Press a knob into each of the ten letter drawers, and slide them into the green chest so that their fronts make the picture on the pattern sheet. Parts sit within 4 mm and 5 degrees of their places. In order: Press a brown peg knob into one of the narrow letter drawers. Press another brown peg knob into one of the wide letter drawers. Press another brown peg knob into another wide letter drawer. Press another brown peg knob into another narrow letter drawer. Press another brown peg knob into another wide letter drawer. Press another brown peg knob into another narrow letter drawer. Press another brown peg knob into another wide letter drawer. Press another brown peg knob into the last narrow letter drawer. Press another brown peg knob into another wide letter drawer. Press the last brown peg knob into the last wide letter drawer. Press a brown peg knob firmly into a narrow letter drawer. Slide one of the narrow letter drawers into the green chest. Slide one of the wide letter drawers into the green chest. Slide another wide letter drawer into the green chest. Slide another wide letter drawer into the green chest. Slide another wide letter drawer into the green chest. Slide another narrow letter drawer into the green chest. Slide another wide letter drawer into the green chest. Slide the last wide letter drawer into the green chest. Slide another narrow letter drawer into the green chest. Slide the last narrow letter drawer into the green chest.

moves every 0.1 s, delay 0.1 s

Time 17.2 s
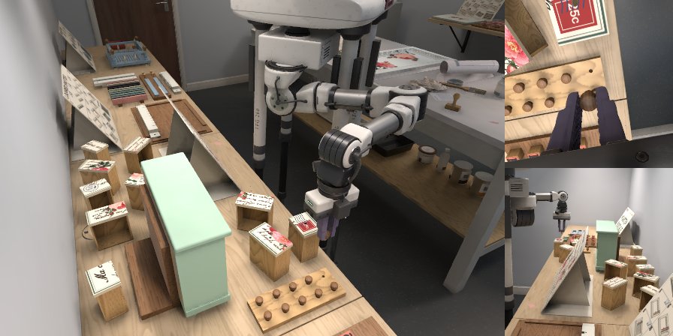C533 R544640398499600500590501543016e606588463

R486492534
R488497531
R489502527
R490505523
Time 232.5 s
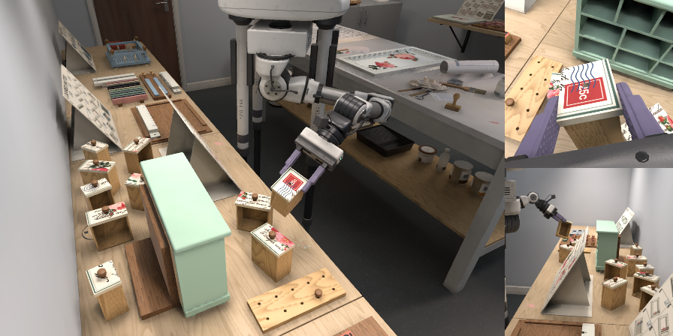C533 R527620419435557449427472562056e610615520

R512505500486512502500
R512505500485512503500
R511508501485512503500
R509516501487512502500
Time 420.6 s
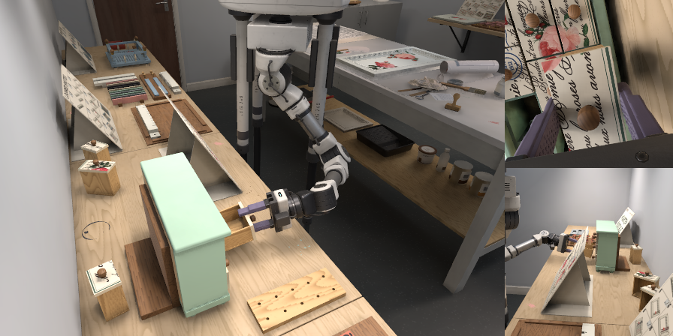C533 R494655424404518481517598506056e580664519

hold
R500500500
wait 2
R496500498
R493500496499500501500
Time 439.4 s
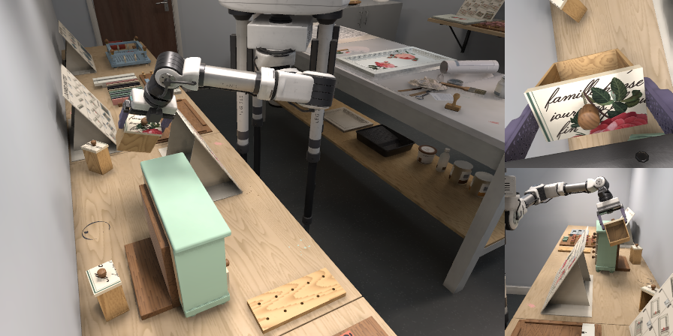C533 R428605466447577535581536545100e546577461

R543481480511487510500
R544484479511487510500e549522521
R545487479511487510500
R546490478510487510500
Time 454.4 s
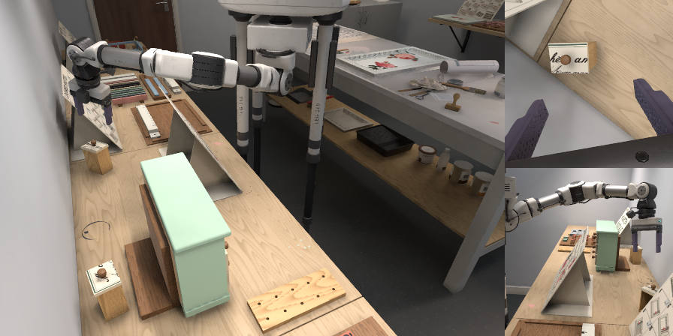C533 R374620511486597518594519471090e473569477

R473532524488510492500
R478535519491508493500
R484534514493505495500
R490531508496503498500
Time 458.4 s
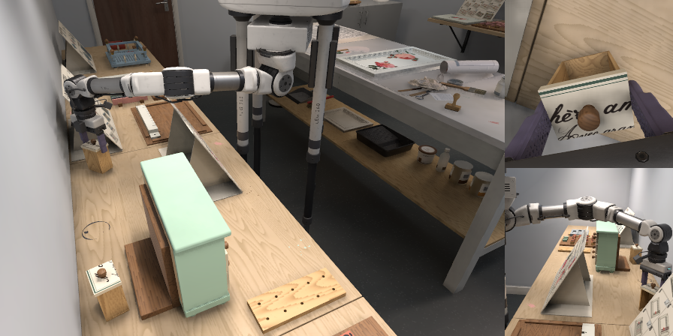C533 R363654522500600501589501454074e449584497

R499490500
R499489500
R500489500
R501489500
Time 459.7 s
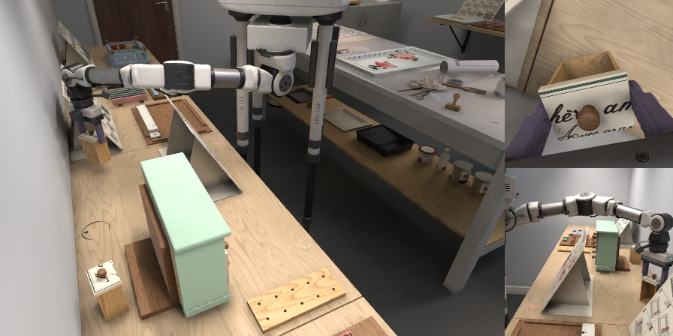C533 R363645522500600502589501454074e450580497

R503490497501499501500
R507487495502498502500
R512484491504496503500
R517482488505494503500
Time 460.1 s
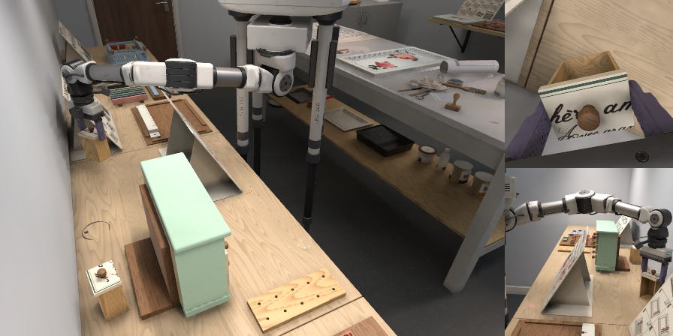C533 R365641521498600503589503455074e452578495

R520479483507492505500
R524478480508491506500
R530476477510489507500
R535475476511487508500
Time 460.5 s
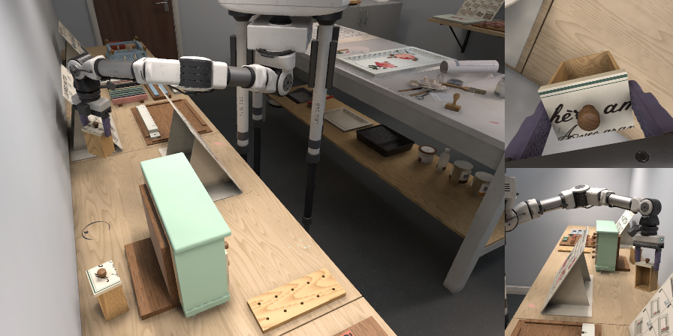C533 R372634514491599511593512465074e464573483

R538475475511486509500
R538474475511487509500
R537474473512487508500e564495474
R537475472512487508500
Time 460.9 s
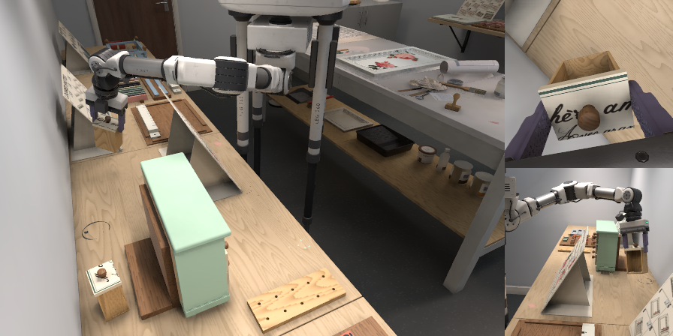C533 R389622503473593524595530489074e488569468

R537476472512486509500
R538476473511486509500
R539477472511486509500
R539479471511487509500
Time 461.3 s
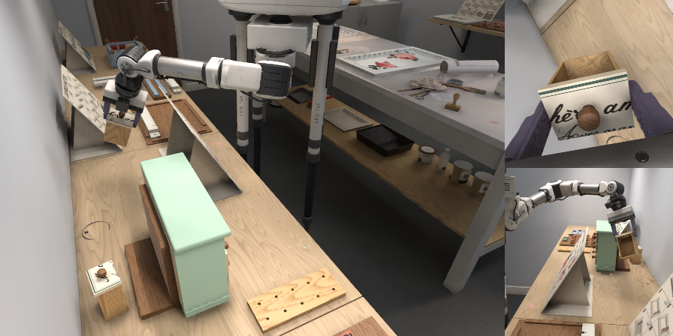C533 R404612491456584531590542513074e515570460

R540481471511486509500
R542481472511486509500
R544481473511486509500
R544481473511486509500
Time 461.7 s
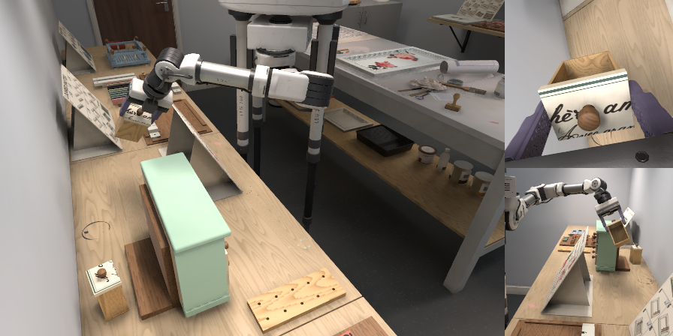C533 R421604480439572533579549538074e542576460

R544484474511486508500e557520518
R545486474510486508500
R546488472510486509500
R548489470511486509500
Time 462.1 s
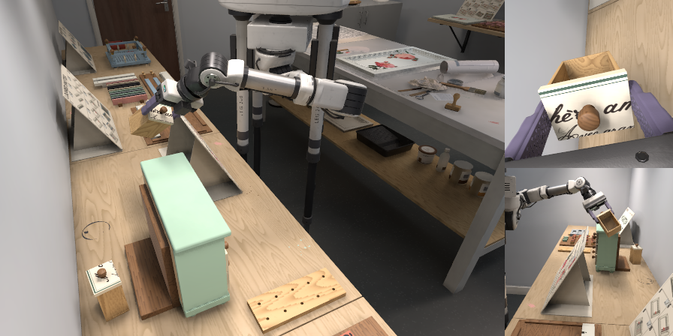C533 R439597468425559529563550560074e566585467

R548491472511486508500
R547493474510485508500e541523533
R547496476510485508500
R548498475510485508500
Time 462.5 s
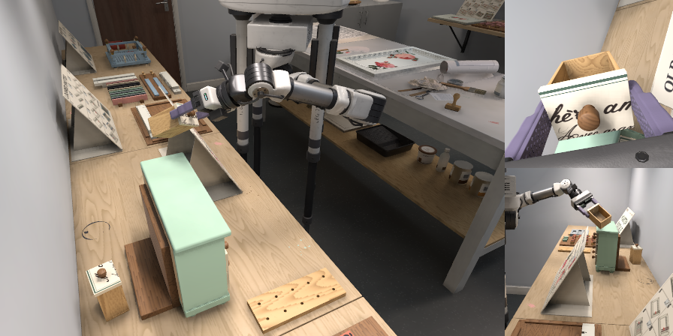C533 R459593457413546519542546578074e585597479

R548501472511485507500
R547504470510485507500
R546510472510485507500e521524534
R545516474511485507500
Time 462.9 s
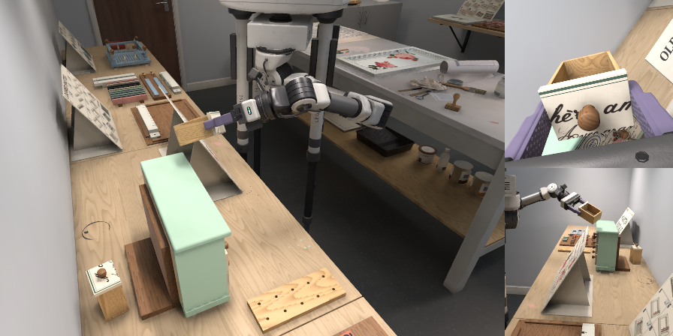C533 R476594447407535508522538590074e597607493

R541522472511485507500
R536527469511485507500
R529530469510486506500
R523530470510487505500e502516514
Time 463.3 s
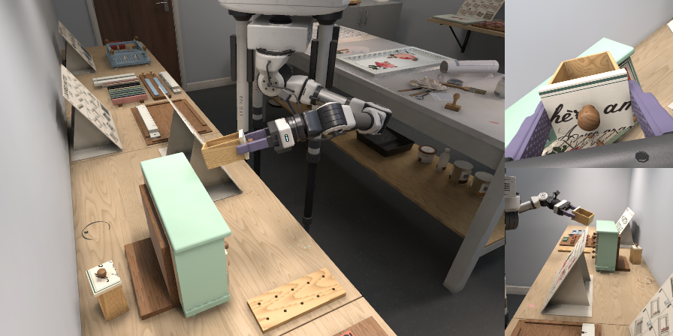C533 R493602435404525492499525597074e603618506

R516529474509489505500
R512528476508490505500
R508526479507491504500
R504523481506493503500
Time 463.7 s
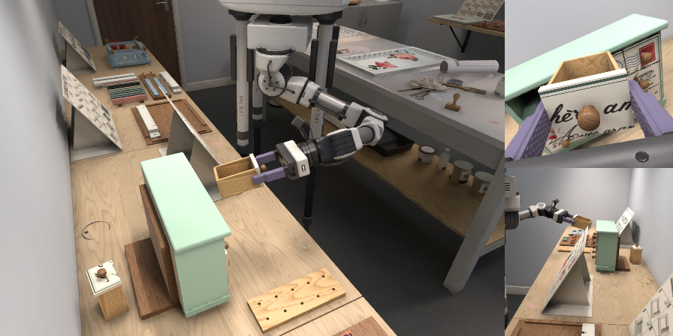C533 R501616422404520478480509597074e602625510

R500519483505494502500
R497516485504495502500
R495512489503497502500
R494508492502498501500
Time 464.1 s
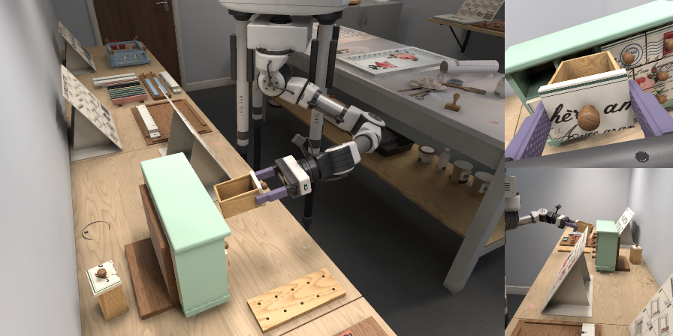C533 R501623415406518472472502596074e601629509

R495505495
R497503498500499500500
R499501499
hold
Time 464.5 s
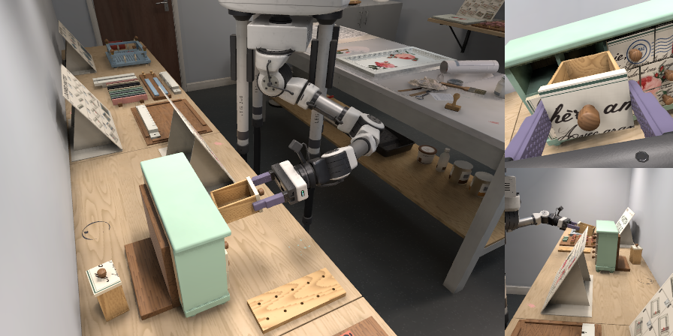C533 R499625414406518471470501596074e600630508

R500499500
hold
R499499500
R496499498
R492499497499500501500
R492499496
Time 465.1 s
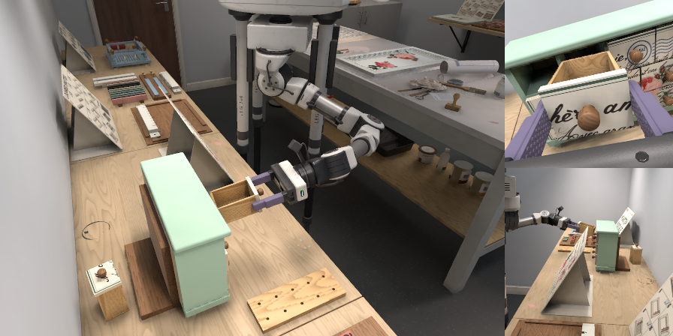C533 R499625413406518471470501595074e599630507

R493500497
R495500497
R496500498
R497499497
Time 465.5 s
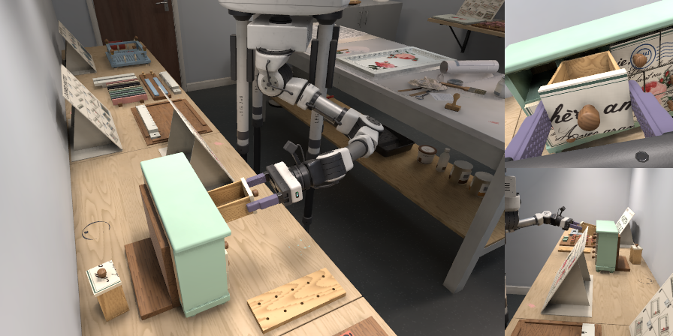C533 R496625412406517470470501595074e598630505

R498498497
R498498498500499500500
R499499499500499501500
R498500500499498503500
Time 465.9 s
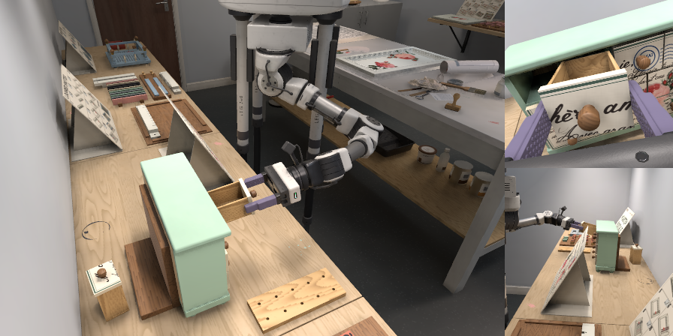C533 R495625411406517470470501595074e598629504

R498501500498497504500
R497502501498496505500
R496503501497496507500
R495504501497495507500
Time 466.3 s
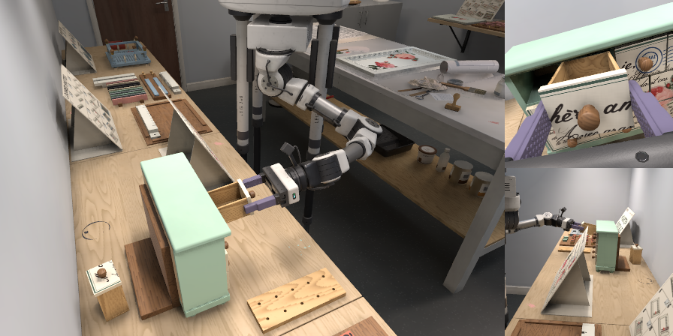C533 R494625411407513467466501594074e597633505

R494505501497495507500
R495505501497495506500
R495505501498496506500
R496504501498497504500
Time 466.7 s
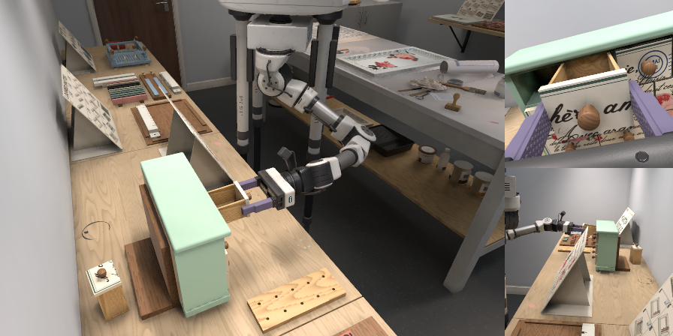C533 R492627412408503460460501592074e595641509

R496503501499498503500
hold
R499500501
hold
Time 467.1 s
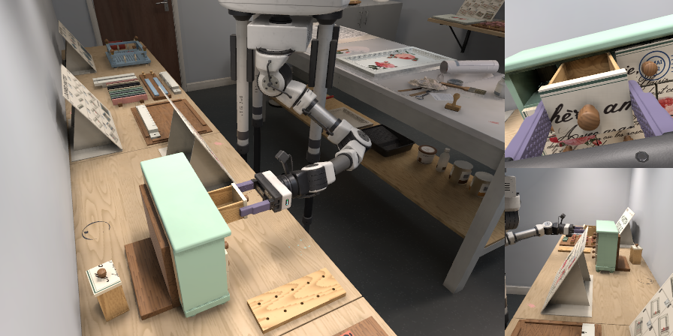C533 R490628412410498457457500590074e593646511

hold
R498500499
R496500499
R494500498
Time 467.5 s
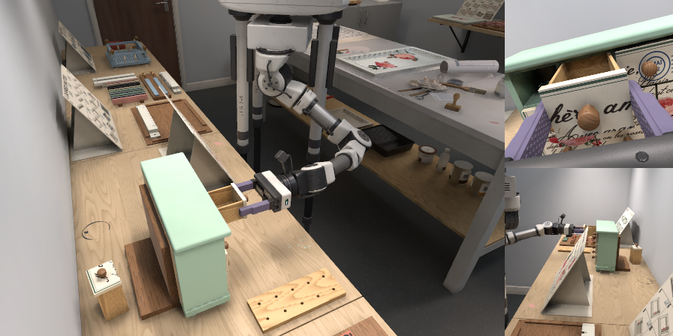C533 R490628412410498457457500590074e593646511

R492500497
R489500495500501499500
R488500495
R488500495
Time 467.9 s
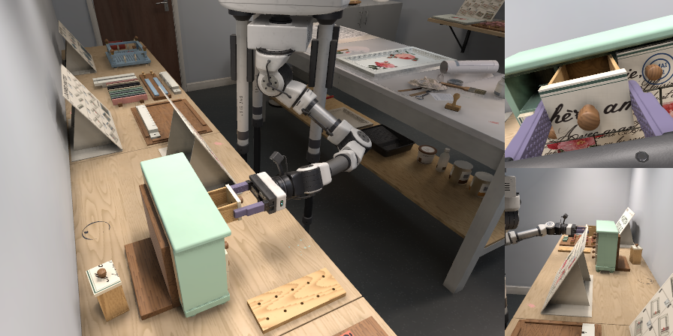C533 R487628411410498457457501590074e592645508

R488501495
R488500495500501499500
R489500495
R490500496501501499500
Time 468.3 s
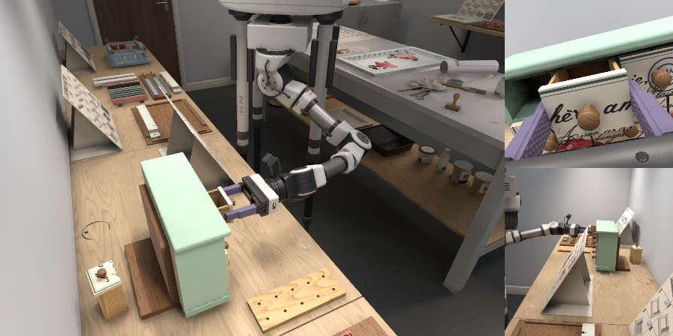C533 R482628408410499457457501590074e590644504

R492500497
R494501498
R495501499500501499514
R497501500500501499508
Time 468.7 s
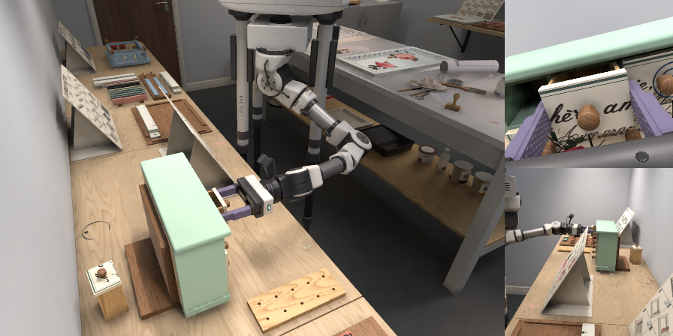C533 R479628407409499458458501591074e589642501

R498501500
hold
hold
R503500501
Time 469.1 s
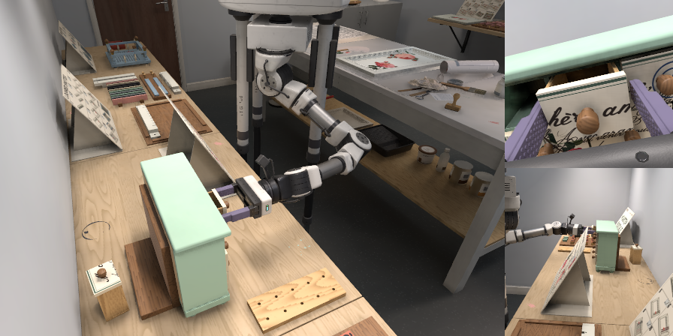C533 R478629407409500458458501591082e589642500

R505500502
R507500503
R509500503
R510500504
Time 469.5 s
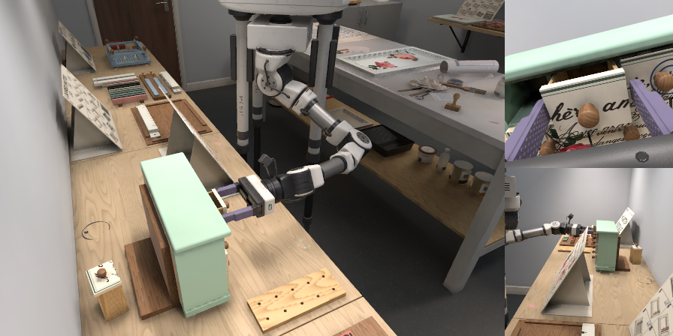C533 R480629408409500458458501591082e589642501

R509500504
R507500503
R505500502
hold
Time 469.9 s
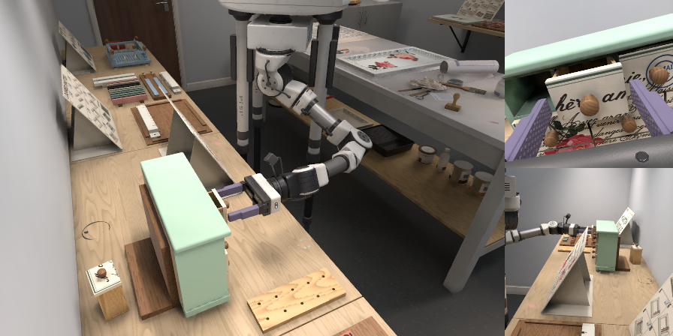C533 R484629409409500458458501591082e591643505

R501501501
R500501500500500500474
R500500500
hold
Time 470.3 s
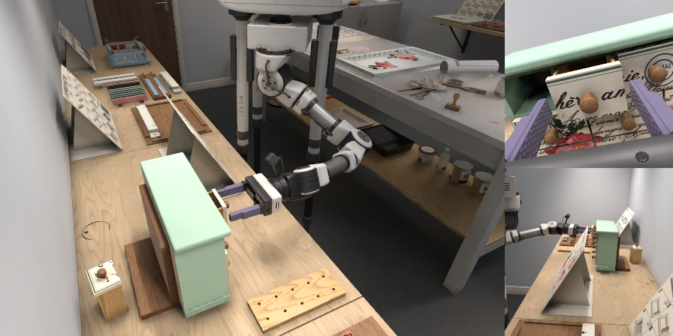C533 R484629409409500458458501591082e591643505

hold
hold
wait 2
R498500499
R496500499e501495496
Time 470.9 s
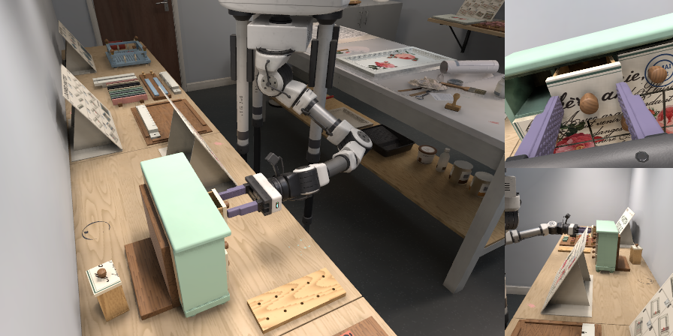C533 R484629409409500458458501591056e591643505

R493500497
R491500496
R490500495
R490500495
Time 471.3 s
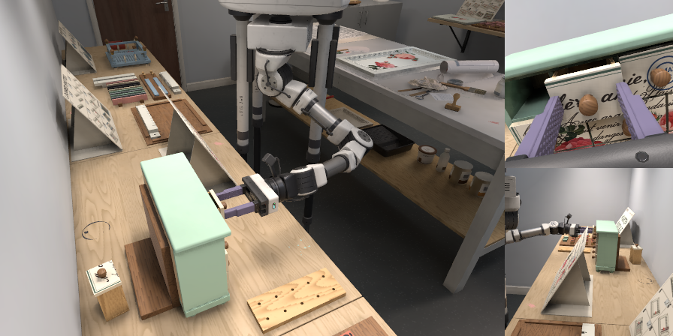C533 R481629408409500458458501591056e591642503

R490499496
R492499496
R493500497
R495500497
